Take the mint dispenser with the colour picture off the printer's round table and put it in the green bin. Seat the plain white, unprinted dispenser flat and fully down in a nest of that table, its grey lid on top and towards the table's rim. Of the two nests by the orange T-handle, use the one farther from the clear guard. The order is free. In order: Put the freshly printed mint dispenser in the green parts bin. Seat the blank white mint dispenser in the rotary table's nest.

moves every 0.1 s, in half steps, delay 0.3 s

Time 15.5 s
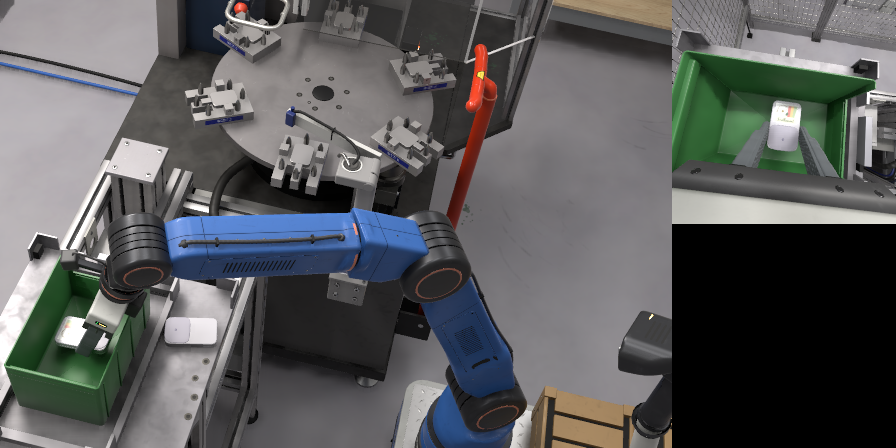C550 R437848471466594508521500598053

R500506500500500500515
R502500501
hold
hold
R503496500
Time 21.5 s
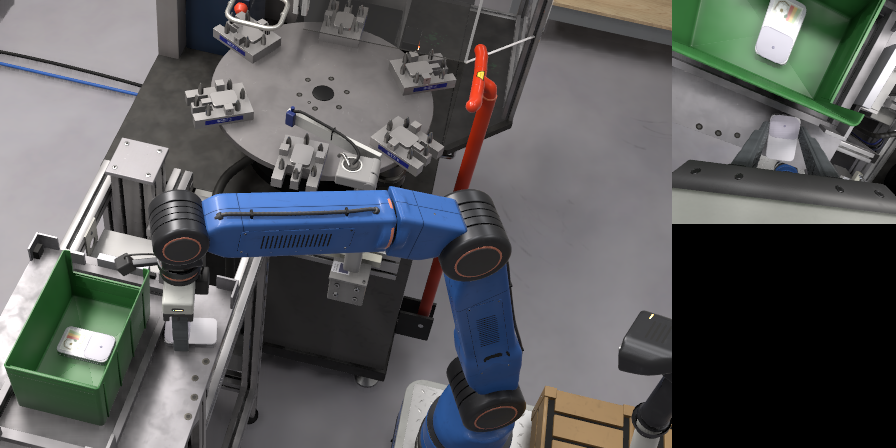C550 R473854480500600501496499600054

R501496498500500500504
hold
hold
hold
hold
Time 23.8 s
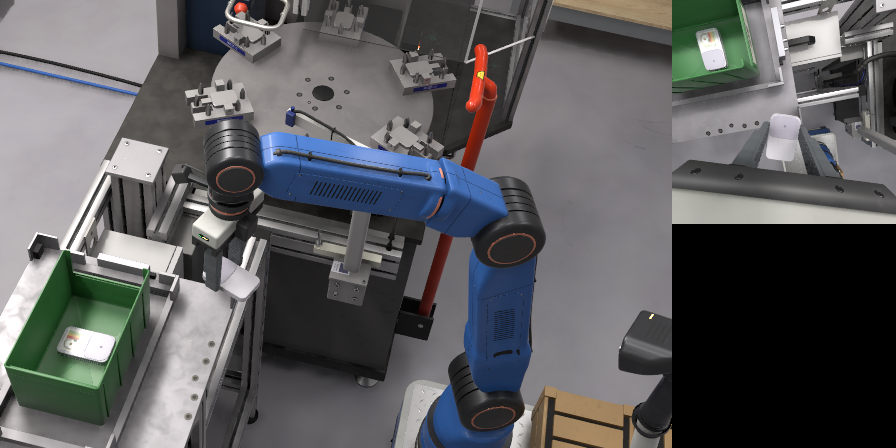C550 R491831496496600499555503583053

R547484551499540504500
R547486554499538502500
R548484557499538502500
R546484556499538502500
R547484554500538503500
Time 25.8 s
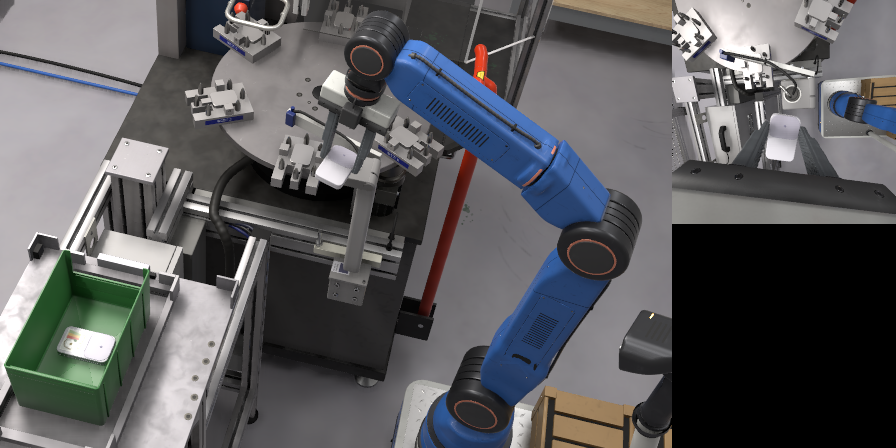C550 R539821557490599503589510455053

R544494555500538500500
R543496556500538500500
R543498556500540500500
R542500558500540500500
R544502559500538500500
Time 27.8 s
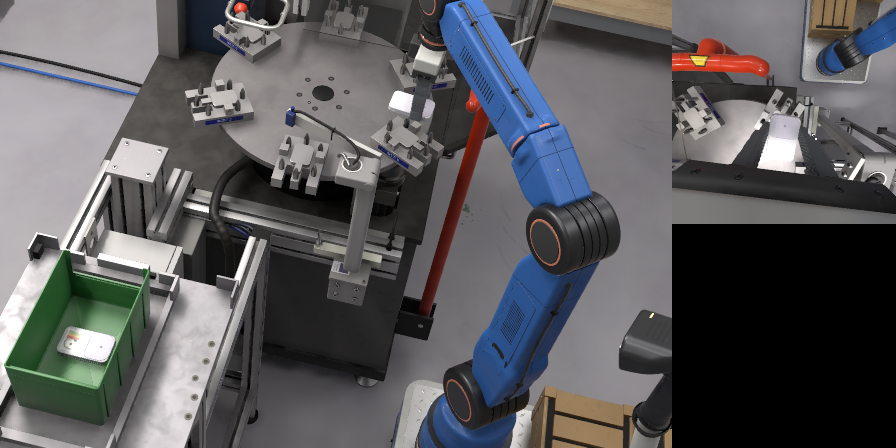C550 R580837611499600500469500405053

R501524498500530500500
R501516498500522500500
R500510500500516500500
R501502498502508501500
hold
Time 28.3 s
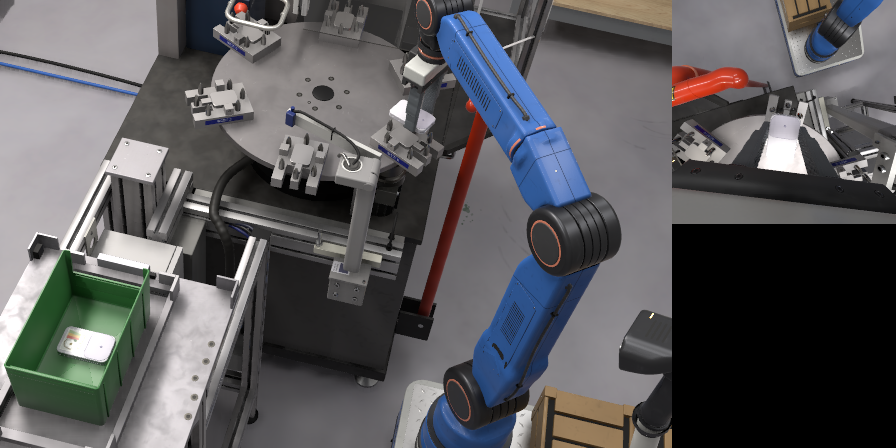C550 R581847613500600500440500420053

hold
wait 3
R501496496
hold
R501496496
hold
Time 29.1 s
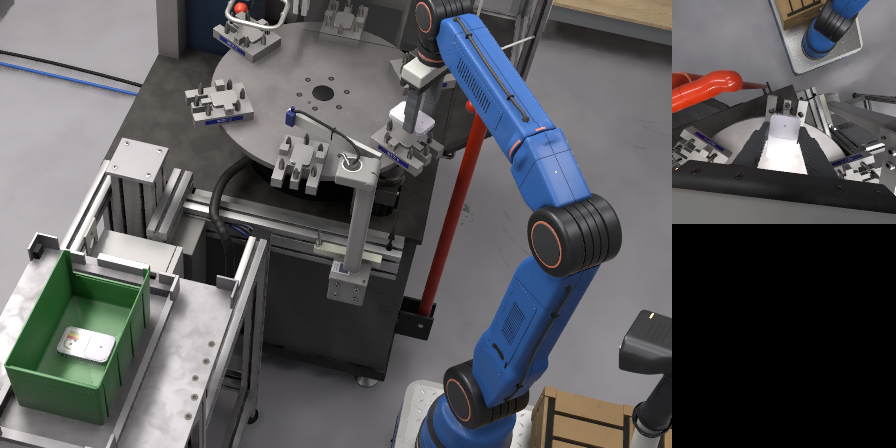C550 R581849613500600500434500425053

hold
R501500498
R501506498
R502512497
R502516497
R502518497
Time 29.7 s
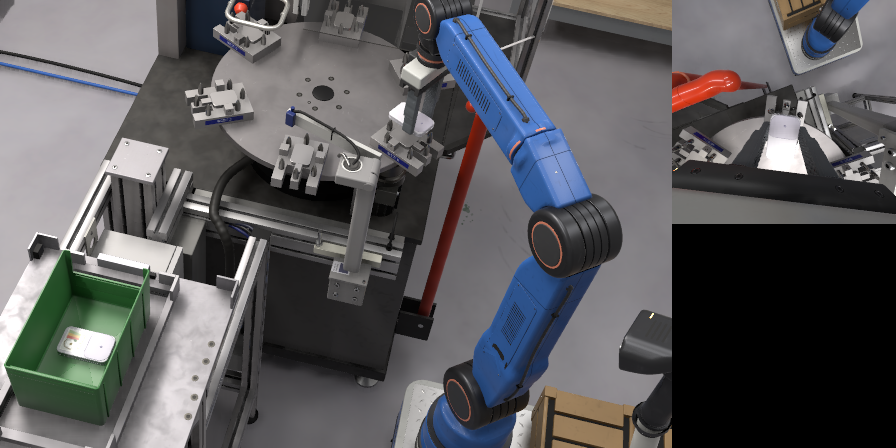C550 R581849613500600500434500425053

R501520496
R500518497
R500512497
R502508497
R502504497
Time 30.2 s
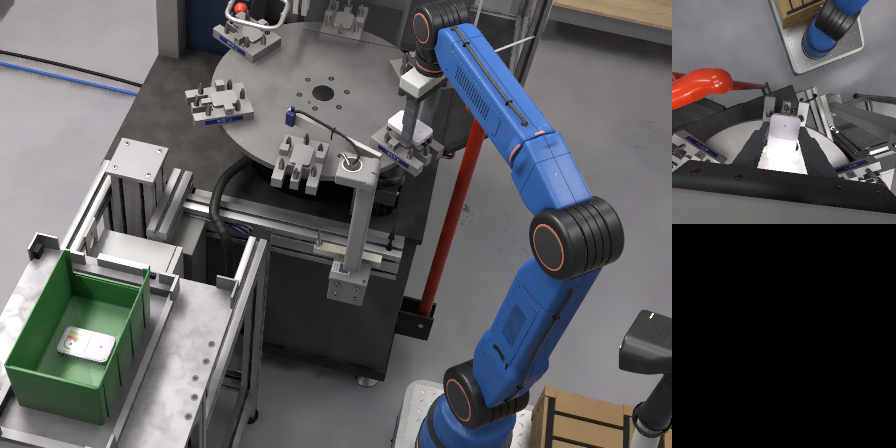C550 R581855613500600500434500425053

R501500498
hold
hold
R501498498
R501500498
R502504497
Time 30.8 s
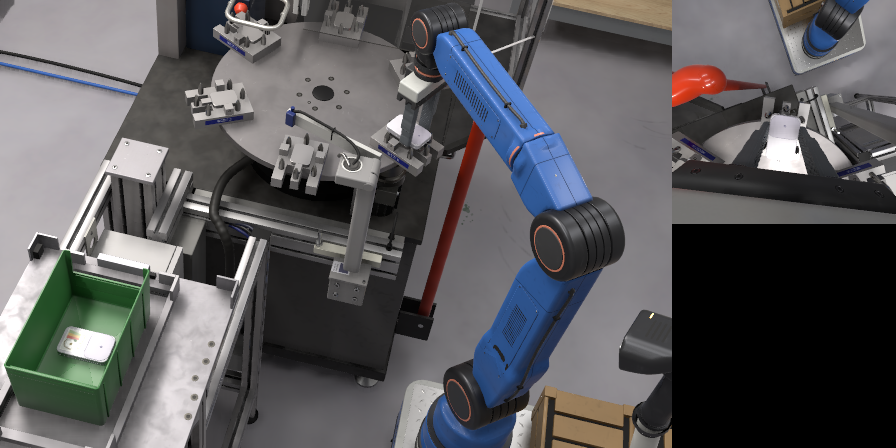C550 R581858612500600500434500425053

R502506497
R504506498
R504506498
R504506498
R502502497
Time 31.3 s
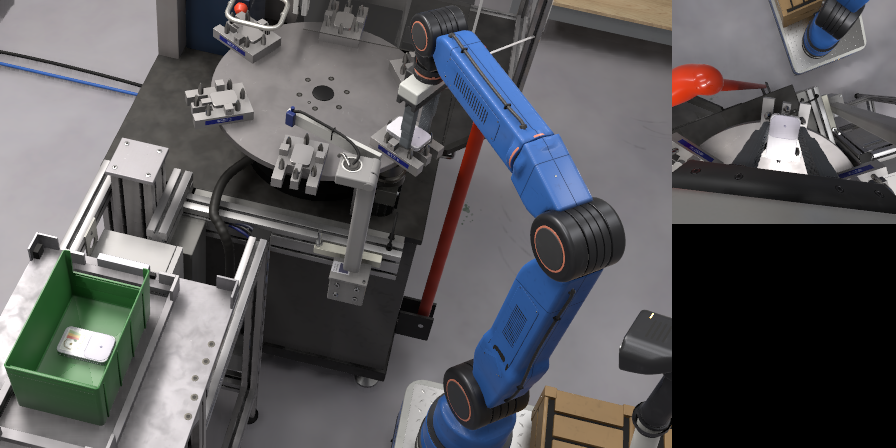C550 R581859612500600500434500425053

R501500498
R501500498
hold
hold
R501500498500500500515
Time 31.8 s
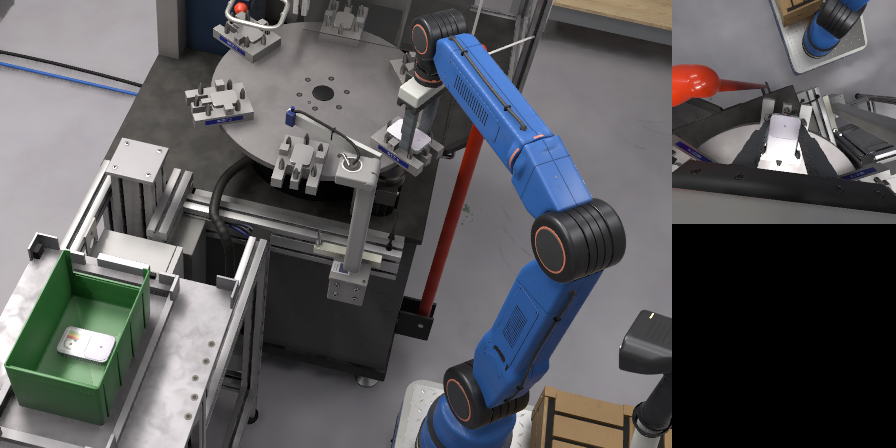C550 R582861612500600500434500425053

hold
hold
hold
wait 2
R501490496
R501482496
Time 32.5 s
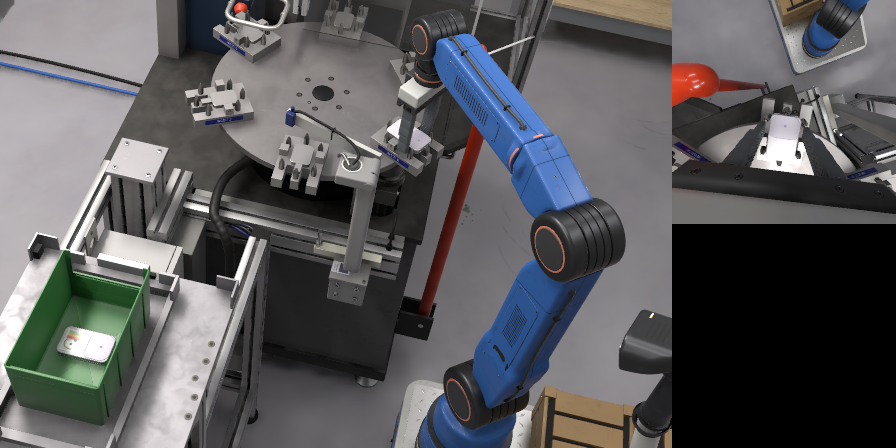C550 R582862613499600500434500425068

R500470497
R500462500
R500452500
R500440500
R500434500
R500434500
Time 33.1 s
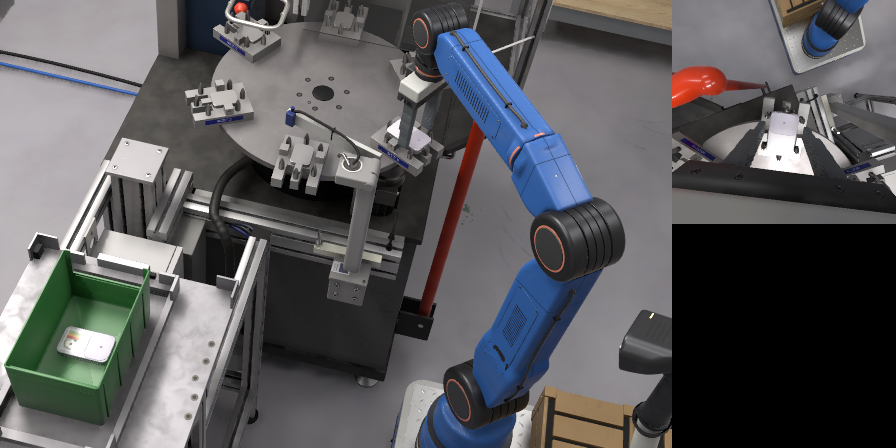C550 R581858612500600500434500425068

R501438498
R501444498
R501450498
R500458500
R501468498
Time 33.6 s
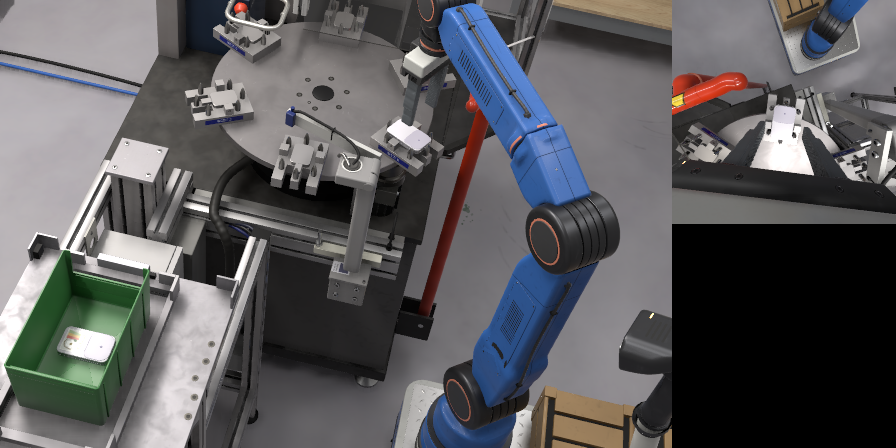C550 R581841613499600500434500425068

R502476497
R502484497
R501492498
hold
hold
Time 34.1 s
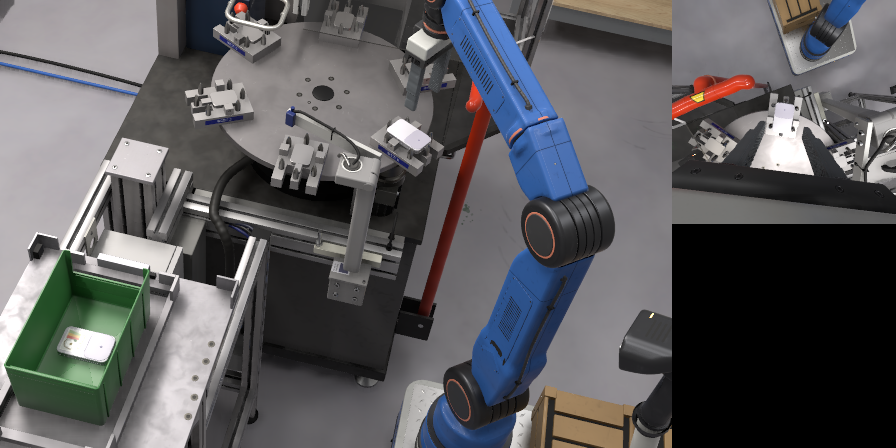C550 R581831613500600500434500425068

hold
hold
hold
hold
hold
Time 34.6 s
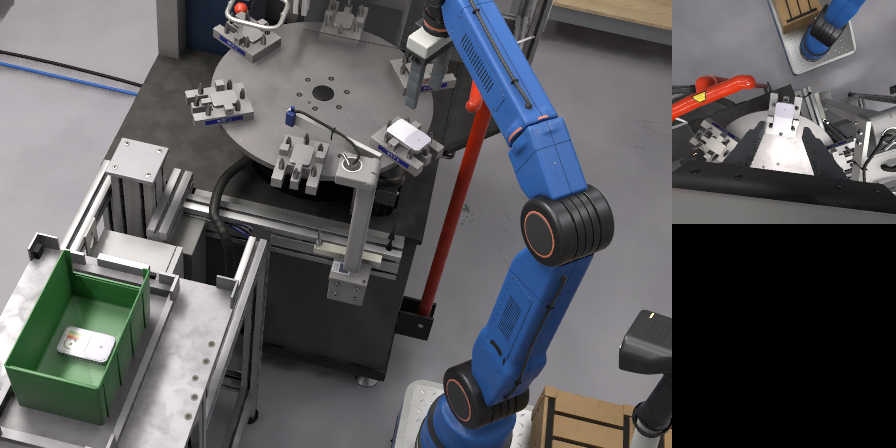C550 R581831613500600500434500425068

hold
hold
hold
hold
hold
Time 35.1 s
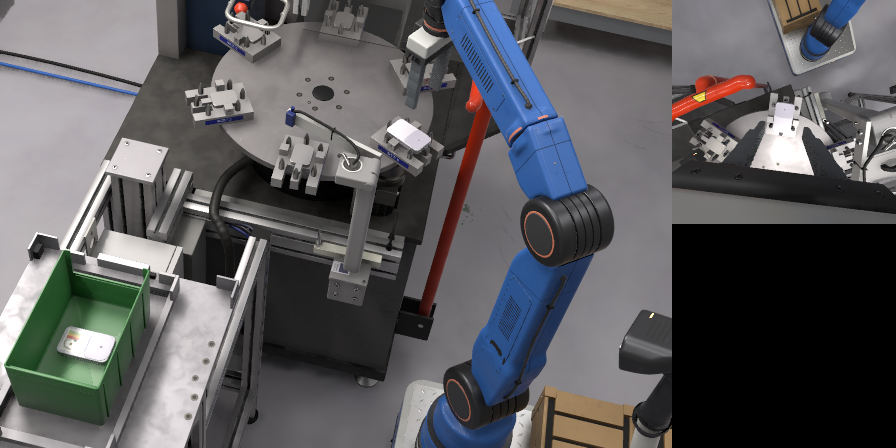C550 R581831613500600500434500425068

done
